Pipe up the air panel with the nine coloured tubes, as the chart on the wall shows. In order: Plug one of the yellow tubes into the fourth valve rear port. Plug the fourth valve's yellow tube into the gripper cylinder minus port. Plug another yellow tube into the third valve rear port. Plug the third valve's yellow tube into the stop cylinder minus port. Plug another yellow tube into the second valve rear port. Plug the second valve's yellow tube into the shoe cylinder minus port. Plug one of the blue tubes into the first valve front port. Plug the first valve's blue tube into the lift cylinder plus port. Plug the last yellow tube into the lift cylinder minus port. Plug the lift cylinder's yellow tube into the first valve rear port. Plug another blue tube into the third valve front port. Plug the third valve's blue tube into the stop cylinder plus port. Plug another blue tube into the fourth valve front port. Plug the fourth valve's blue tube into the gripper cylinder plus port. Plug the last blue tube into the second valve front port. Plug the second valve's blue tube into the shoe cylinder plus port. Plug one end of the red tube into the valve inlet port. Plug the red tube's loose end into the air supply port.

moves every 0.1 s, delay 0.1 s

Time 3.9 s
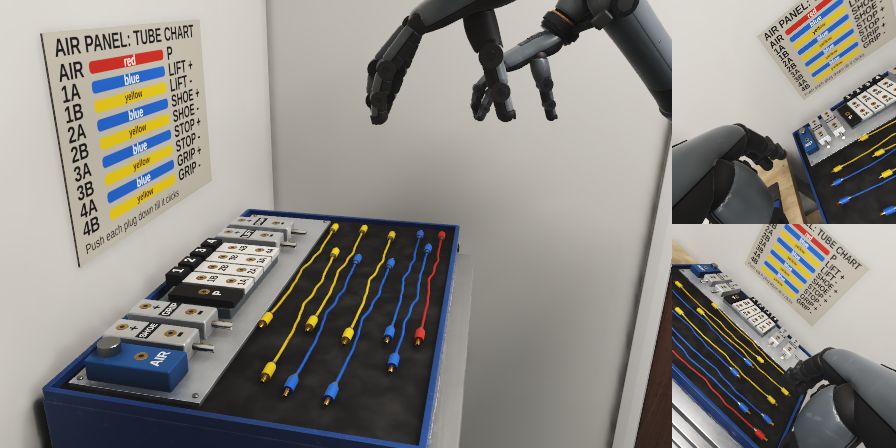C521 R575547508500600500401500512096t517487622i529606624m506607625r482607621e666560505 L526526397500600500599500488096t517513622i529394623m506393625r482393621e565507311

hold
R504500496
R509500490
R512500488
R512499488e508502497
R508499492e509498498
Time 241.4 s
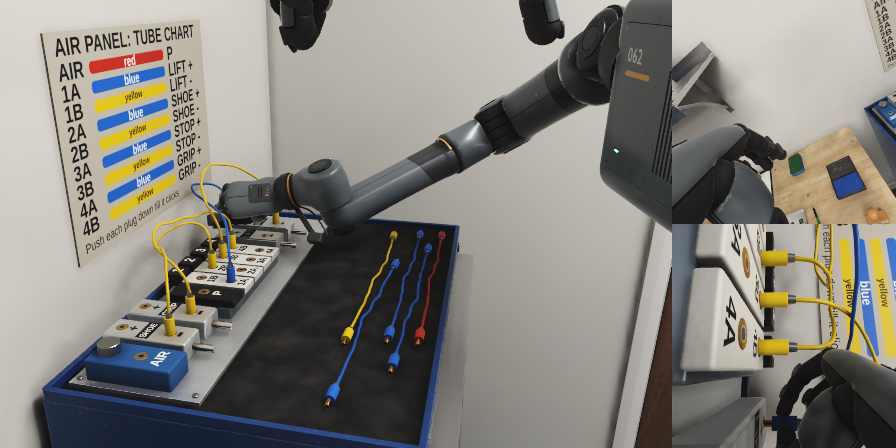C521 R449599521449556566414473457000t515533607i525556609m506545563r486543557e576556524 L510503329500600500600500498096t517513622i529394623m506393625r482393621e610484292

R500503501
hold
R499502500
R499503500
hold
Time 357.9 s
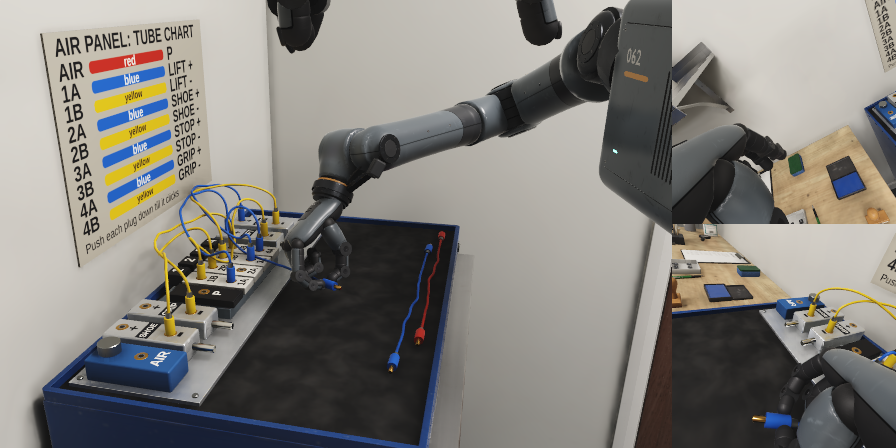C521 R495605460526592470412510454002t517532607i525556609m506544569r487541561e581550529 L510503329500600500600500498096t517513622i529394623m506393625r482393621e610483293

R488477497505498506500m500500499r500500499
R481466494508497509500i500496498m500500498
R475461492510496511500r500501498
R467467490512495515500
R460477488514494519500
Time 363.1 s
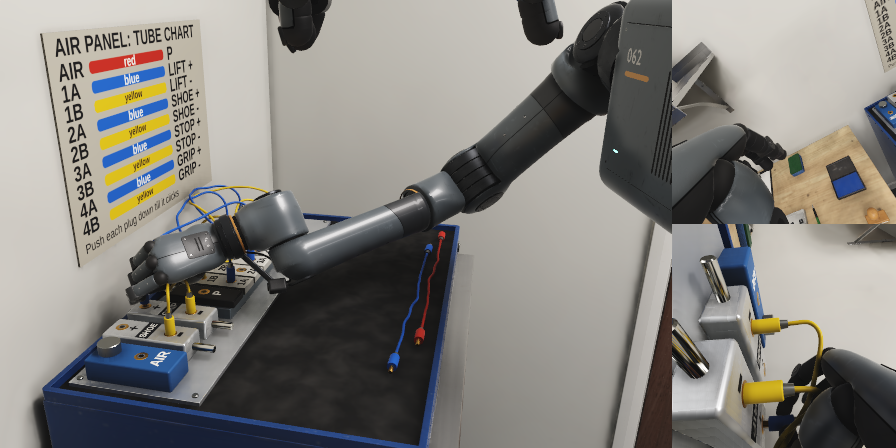C521 R429600448425561526447469421000t514534607i525556610m506545563r486543557e557572492 L510503329500600500600500498096t517513622i529394623m506393625r482393621e610483293

R500500501t504506497i499495496m500499504r500499503
Rt504500499i500502498m500499508r500497507
R500499500t503497500i500506499m500501508r500499507
R500498499498500498500t503496501i501506500m500500506r500499506
R500496499496499495500i501505501m500500505r500500505
R499494499494499491500t501497500i500502500r500499503
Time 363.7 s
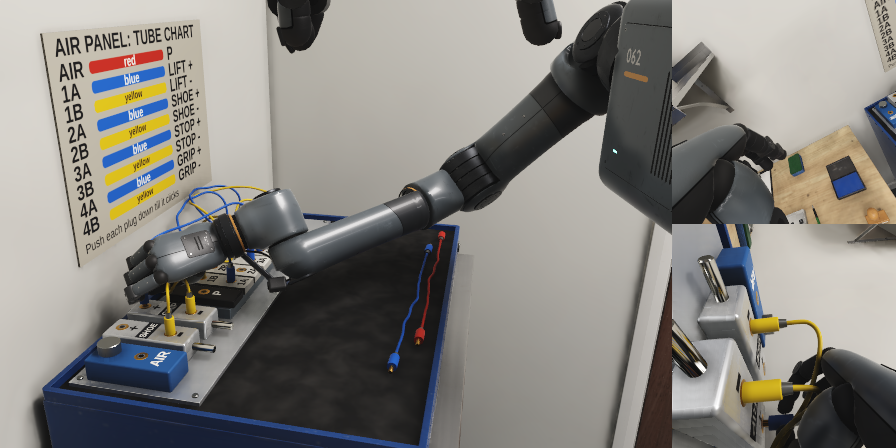C521 R429600448426562526446469421004t517532607i525560608m506545572r487541564e556572493 L510503329500600500600500498096t517513622i529394623m506393625r482393621e610483293

R498492500493498488500
R499492500493498488500i500499500
R499492501493498489500t501500500
R499494501494499491500
R499495501496499493500t500501500
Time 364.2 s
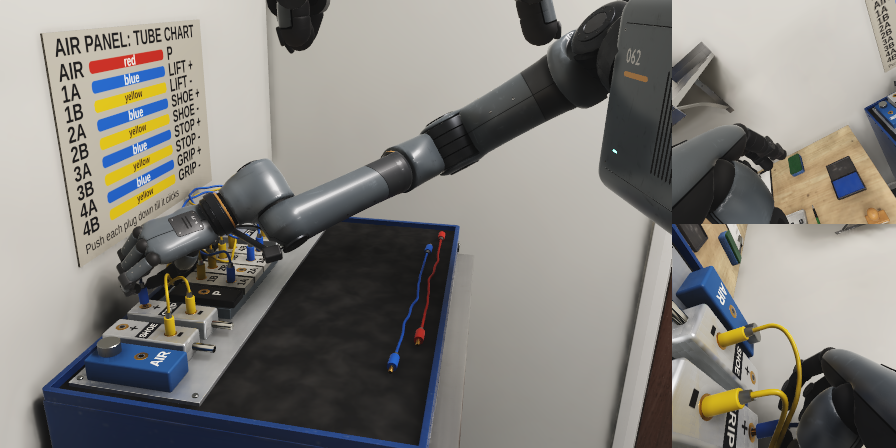C521 R429596448439577515443469424007t518529607i525562609m506544575r487540567e548558502 L510503329500600500600500498096t517513622i529394623m506393625r482393621e610483293

hold
R500499500t499501500
hold
hold
R499500501500501500500t500501500i500498500
R498500503t500504500i500495500
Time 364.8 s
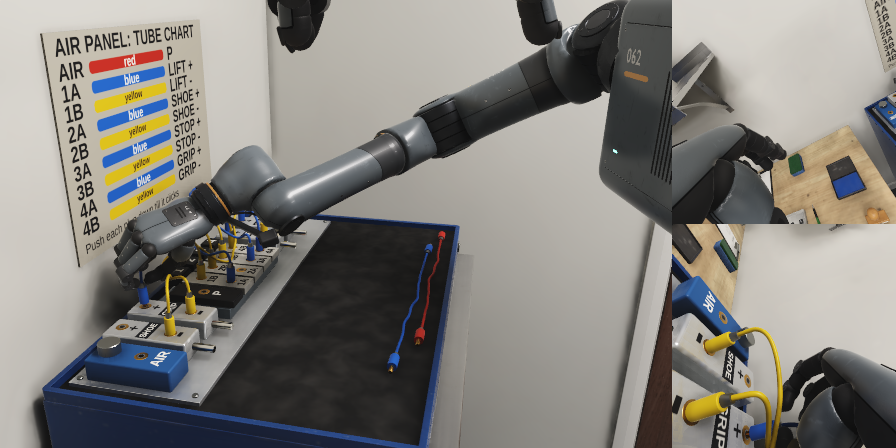C521 R429595448443582512441470425006t517530607i525562609m506544575r487540567e546553504 L510503329500600500600500498096t517513622i529394623m506393625r482393621e610483293

R498500502500501500500
R499500501t500504500i500495500
R500501500t500503500i500495500
R500502500t500503500i500495500
Rt500498500i499495500
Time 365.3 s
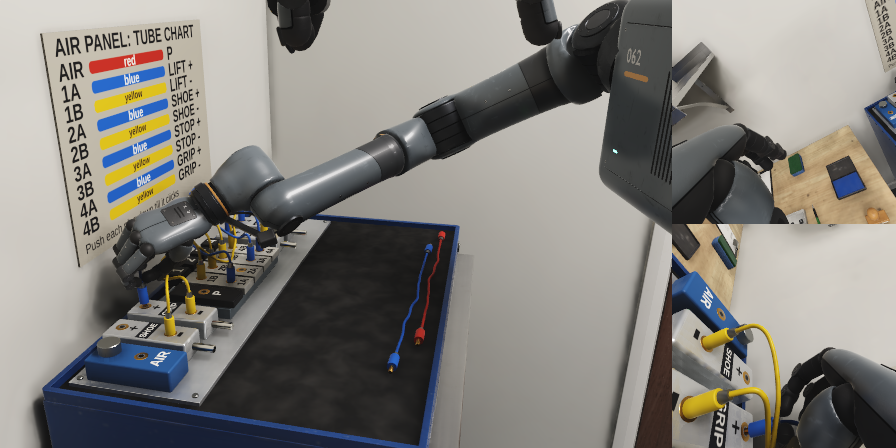C521 R428595449444582513440470426000t517534608i525555609m506544575r487540567e546553504 L510503329500600500600500498096t517513622i529394623m506393625r482393621e610483293

Rt501501499i500498499
Rt501505498i500496497m500500498r500500498
R500502501i500496497m500500497r500500497
R500505501t501506498m500500497
R500508501m500500497r500500497
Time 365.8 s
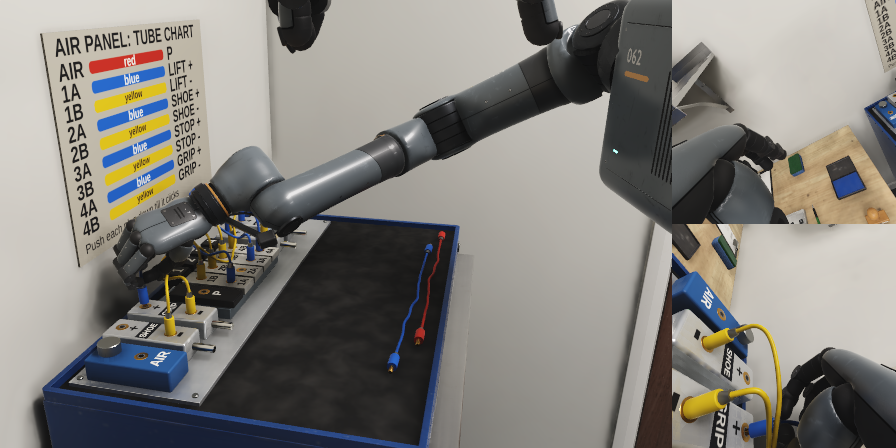C521 R428595449443581513440470426000t517534608i524553609m506544573r487540565e546553504 L510503329500600500600500498096t517513622i529394623m506393625r482393621e610483293

R500511501t502507497i500494497m500500497
R499513502m500500497r500501498
R498515502
R498517502t503508497i499493497m500500498r500501498
R499519503
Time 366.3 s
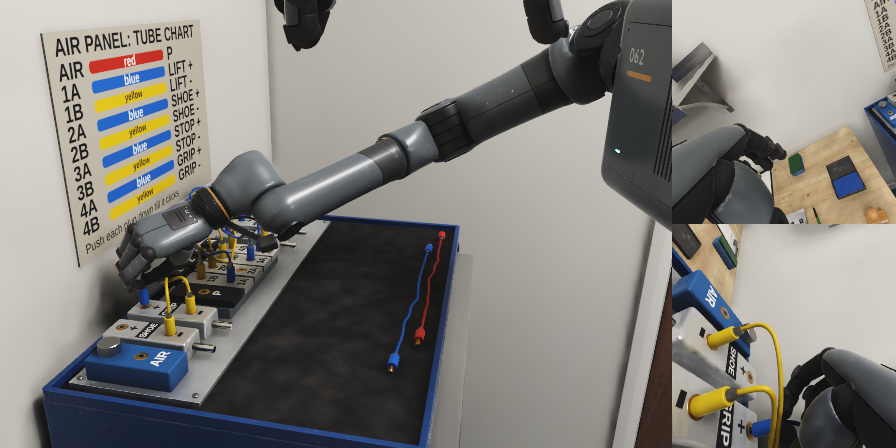C521 R428596448443581512441469426000t514535607i524553608m506544569r487541562e546554503 L510503329499600500600501498096t517513622i529394623m506393625r482393621e610483293

R498518503
Rt504505499i500495499m500500499r500500499
R498516504t504504500i500496500m500499500r500500501
hold
Rt504505499i499495499
Rt504504499i500496499m500500501
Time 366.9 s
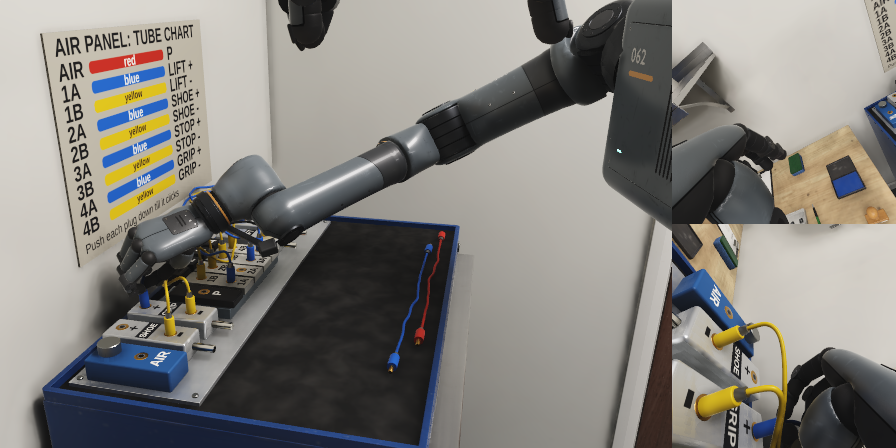C521 R428598448442581512441469426000t514536607i524552607m506544568r487541561e546555502 L511503329499600500600501498096t517513622i529394623m506393625r482393621e610483293

R498513504
R499509503
R499505503
R499501503t504505499i499495499
R499498502
R499496502t503507497i499494497m500500499r500500499
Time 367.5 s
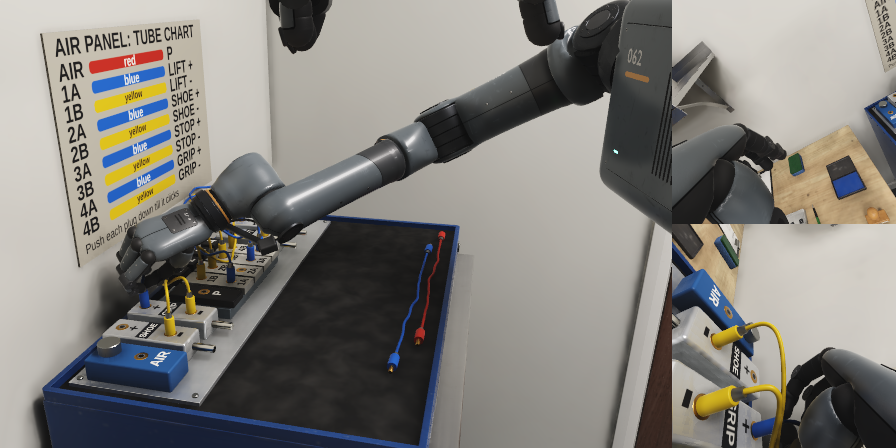C521 R428597448444582512440470426000t515535607i524552608m506544569r487541561e546554503 L510503329500600500600500498096t517513622i529394623m506393625r482393621e610483293

hold
Rt503509496i500492496m500500498
R500498500r500500499
Rt503509495m500500498r500500499
Rt503511495i499491495r500501498
Rt503512494i499490494
Rm500500499
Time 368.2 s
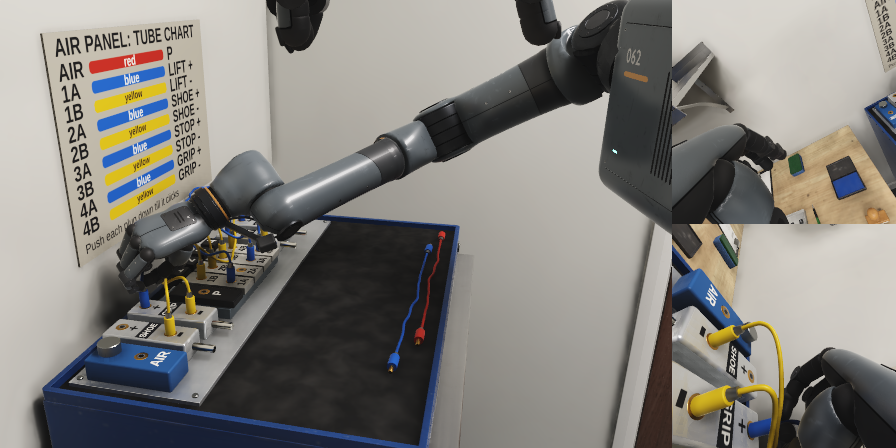C521 R428597449443581513440470426000t516536608i524551609m506544566r487542559e546554503 L509503329500600500600500498096t517513622i529394623m506393625r482393621e610483293

Rt503513494i499489493m500501498r500500499
Rt503511494i499491494m500500499
R500500501t502504497i500499497m500500504r500499503
R503500500t502497500i501508500m500498508r500499505
R507497498t502494500i501511500m500499508r500499505e503498506
R512491495499499498500t501493501i501511501m500501507r500499506
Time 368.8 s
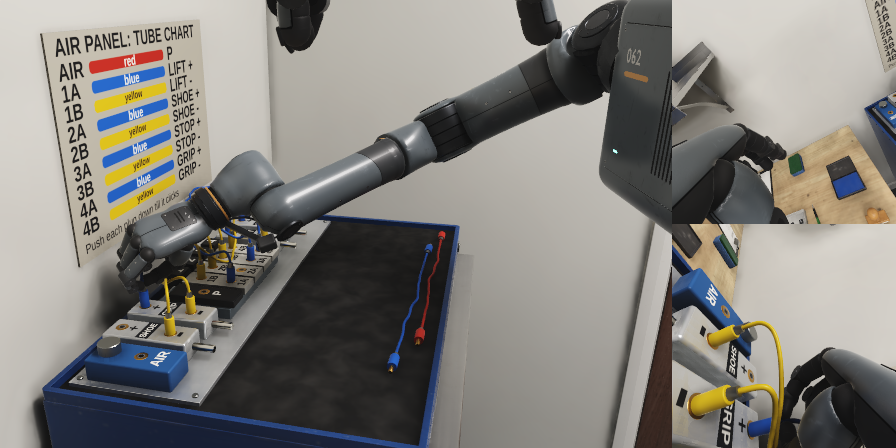C521 R428597449443581513440470426000t516537608i524552608m506544567r487542559e546554503 L510503329500600500600500498096t517513622i529394623m506393625r482393621e610483293

R514485494499497496500t500495500i500506500m500501505
R520479494498495493500t500498500i500502500m500501502
R528474497497493488500i500499500
R537478507498491486500m500500499
R546490522499489486500
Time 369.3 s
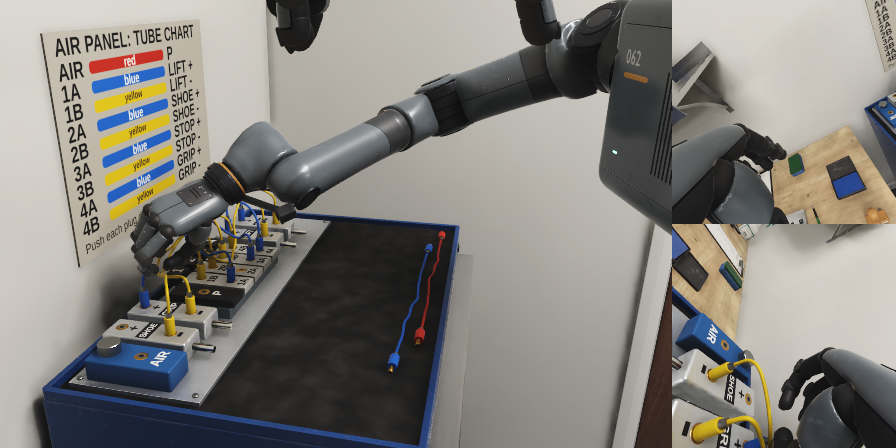C521 R438587446452587506442474423007t517530608i525563609m506544576r487540566e547542513 L509503329500600500600500498096t517513622i529394623m506393625r482393621e610483293

R551499533499489486500
R551502536499489487500
R551504536499489487500
R551504536499488487500
R550504535500487487500
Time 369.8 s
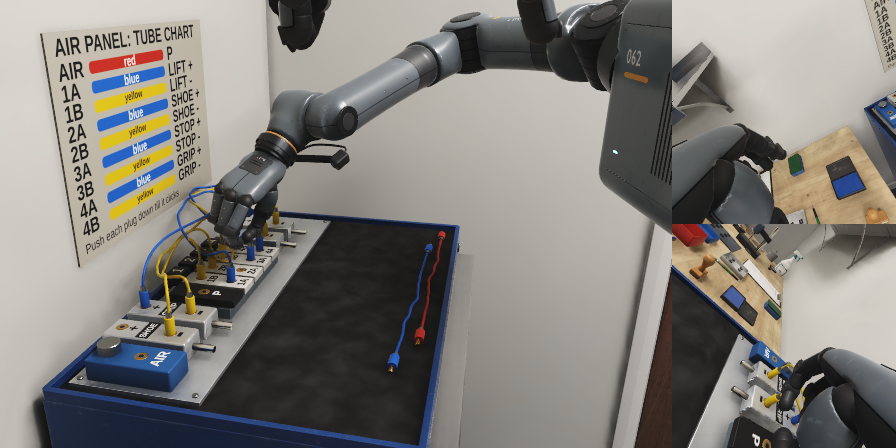C521 R463585460471596498452483414007t517530608i525562609m506544575r487540566e561519529 L510503329500600500600500498096t517513622i529394623m506393625r482393621e610483293

R550503535501486487500
R550503536501485487500
R550503535502483487500
R550504535504480488500
R549504535505477489500
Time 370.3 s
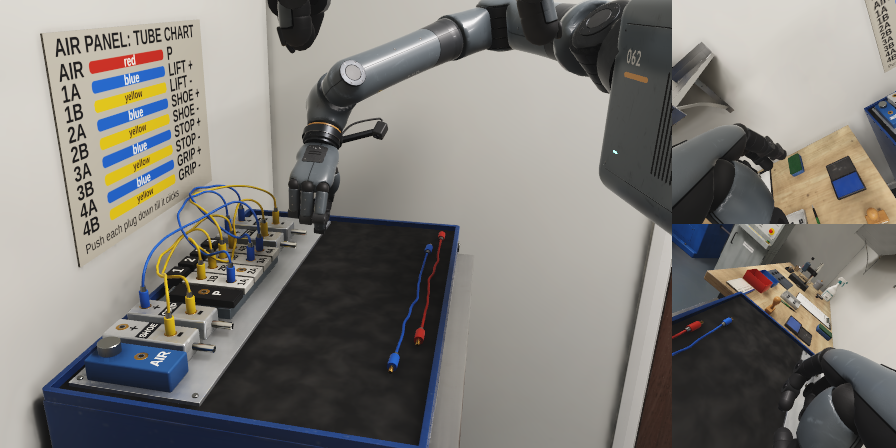C521 R495587480496600494476494403007t517530608i525562609m506544575r487540566e576511535 L510503329500600500600500498096t517513622i529394623m506393625r482393621e610483293

R550504535505476488500
R550504535506476488500
R550504535506475489500
R551504535506475489500
R546507530506475490500
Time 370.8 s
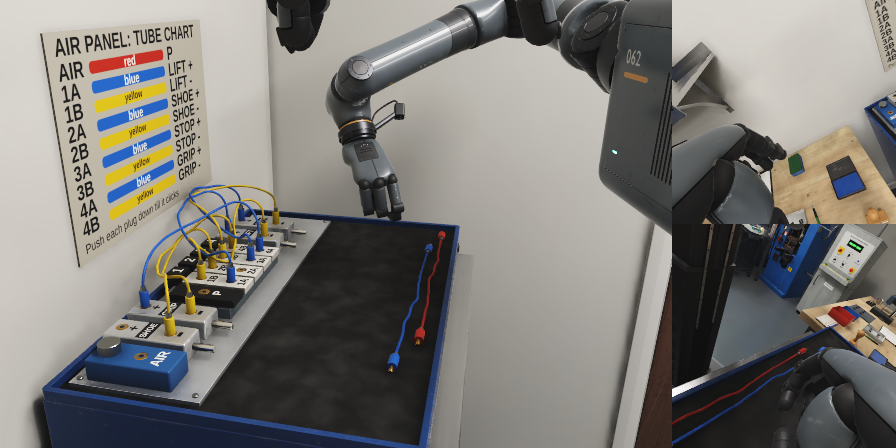C521 R523589499516598507520504402007t517530608i525562609m506544575r487540566e584506536 L510503329500600500600500498096t517513622i529394623m506393625r482393621e610483293

R536512523506474491500
R522518514507473493500
R509524505507473496500e483520500
R502525499506475497500e481522499
R500522498505478498500e483521498
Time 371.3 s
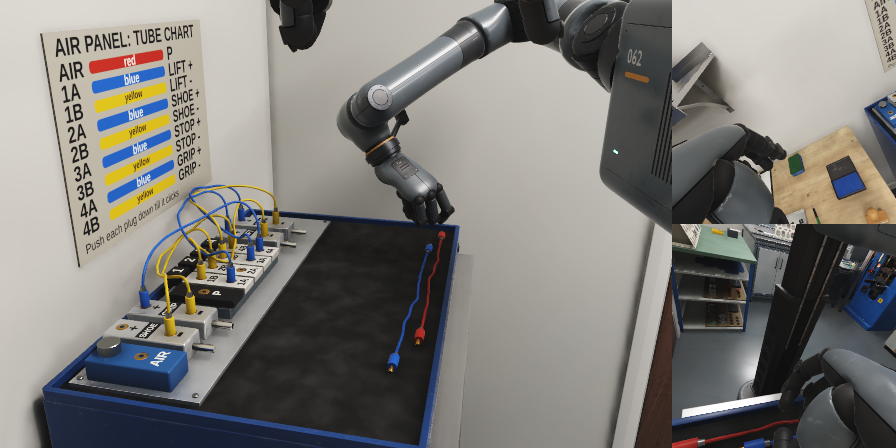C521 R540597510521593528564509424007t517530608i525562609m506544575r487540566e583509536 L510503329500600500600500498096t517513622i529394623m506393625r482393621e610483293

R500517498504482499500
R501512499503487499500
R501508499502492500500
hold
hold
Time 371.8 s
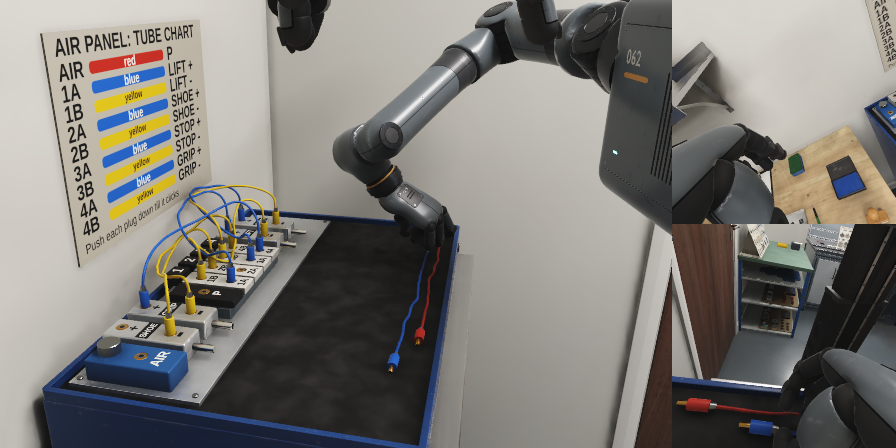C521 R540605509514590540584511446007t517530608i525562609m506544575r487540566e576517535 L510503329500600500600500498096t517513622i529394623m506393625r482393621e610483293

hold
R503505504500502500500
R505510507500503499500
R505511507499502499500
R504510505499502500500
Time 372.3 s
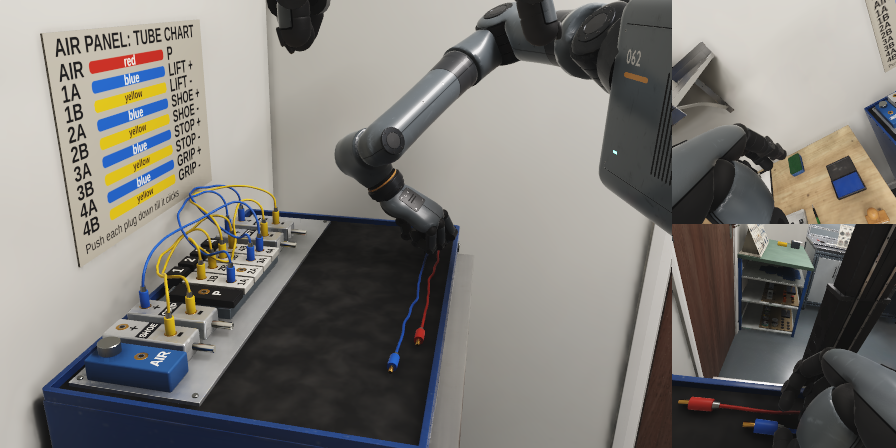C521 R541607511515590540583511445007t517530608i525562609m506544575r487540566e577518535 L510503329500600500600500498096t517513622i529394623m506393625r482393621e610483293

R502509503
R500507501
R500506500
R500506500
hold
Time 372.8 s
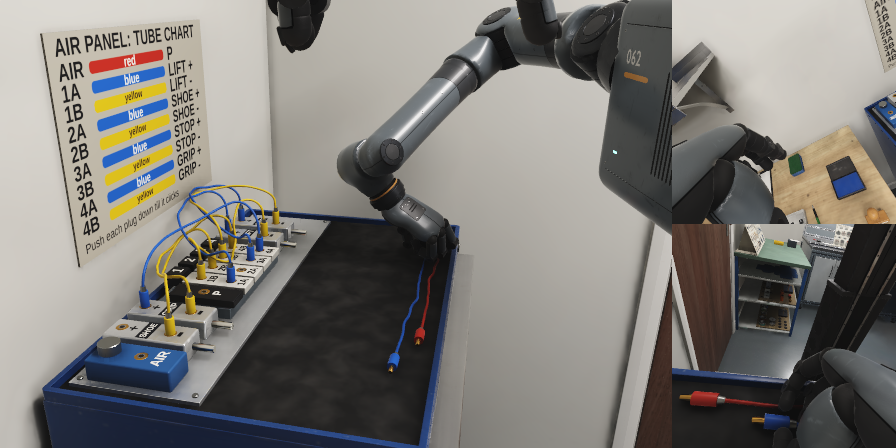C521 R542612513516591539582510443007t517530608i525562609m506544575r487540566e577520535 L510503329500600500600500498096t517513622i529394623m506393625r482393621e610483293

R500502500
Ri500501501
hold
Rt500502500i500499501
Rt500505500i500496501
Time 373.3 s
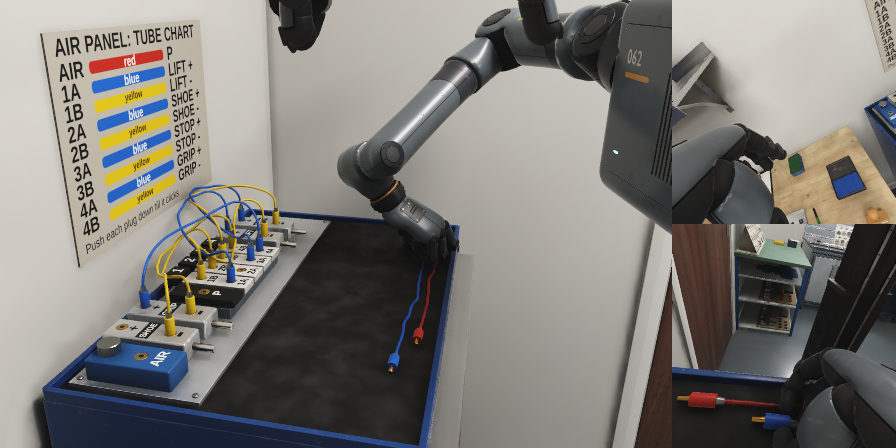C521 R542612513516591539582510443006t517530608i525561608m506544575r487540566e577520535 L510503329500600500600500498096t517513622i529394623m506393625r482393621e610483293

hold
Rt500504500i500496501
Rt500503500i500496501
Rt500500499i500499499
Rt501503498i500496498m500500497r500500497
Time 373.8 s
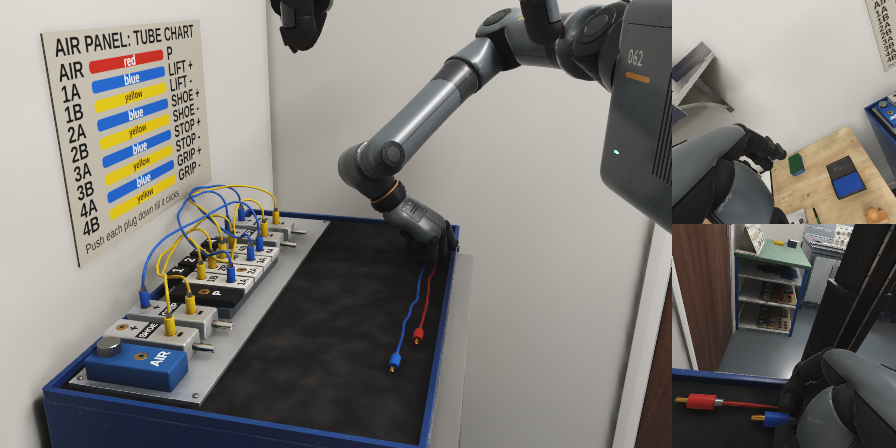C521 R543612512516591539582510443000t517534608i525558609m506544575r487540566e577520535 L510503329500600500600500498096t517513622i529394623m506393625r482393621e610483293

Rt501504498i500496498
Rm500500497
Rm500500497r500500497
Rm500500497r500500497
Rm500500497
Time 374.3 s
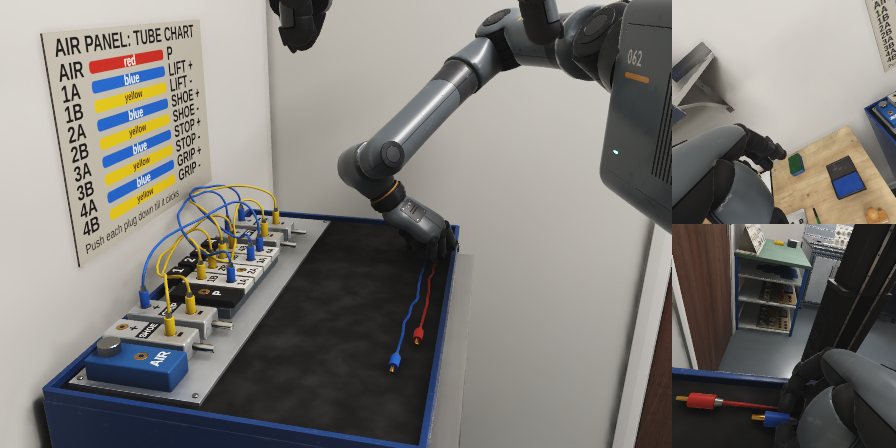C521 R542612512516591539582510443000t517535608i525558608m506544571r487540563e577520535 L510503329500600500600500498096t517513622i529394623m506393625r482393621e610483293

Rm500500497r500500497
hold
Rm500500497r500501498
R499499501
R499496501
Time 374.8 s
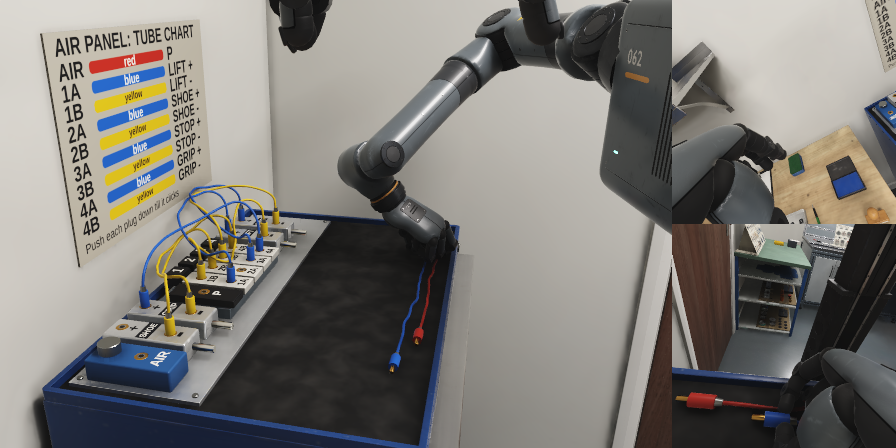C521 R542612512516591539582510443000t517535608i525558608m506544567r487541559e577520535 L510503329500600500600500498096t517513622i529394623m506393625r482393621e610483293

R499494501t501503499r500501499
R500492500r500501500
R501487500
R500483500
R500484500
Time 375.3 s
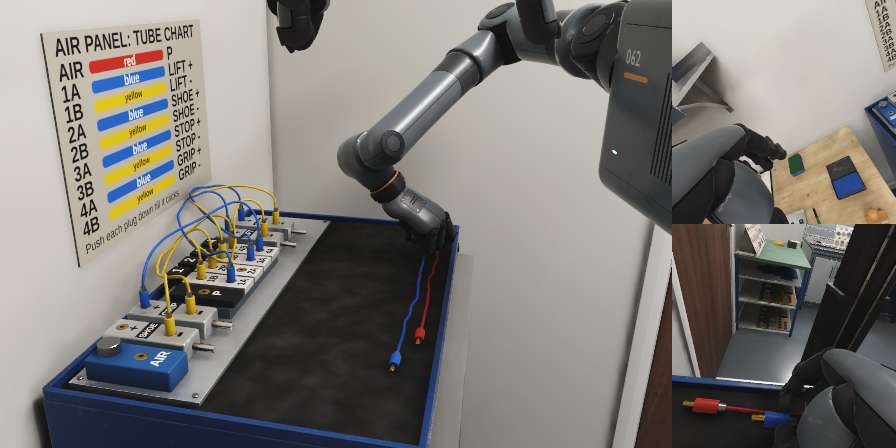C521 R542608513516591539582510443000t517534608i525557609m506544566r487542558e578517536 L510503329500600500600500498096t517513622i529394623m506393625r482393621e610483293

R500488500
R500494500
hold
hold
R493489497500502500500t500504498m500500501
